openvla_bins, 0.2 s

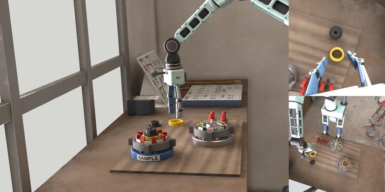R 131 66 1775, 6 98 20, -28 -18 94, 78. Base. Camera 495, -6 -98 -20

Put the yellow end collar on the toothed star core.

128 141 131 128 128 128 144 128 128 128
